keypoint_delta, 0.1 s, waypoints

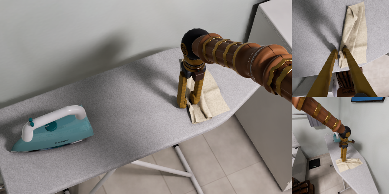R 157 1479 906, 0 100 0, 93 1 37, 24. Camera 2385, 0 85 53, 100 0 0

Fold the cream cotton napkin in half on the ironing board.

R483499493500501500499500501
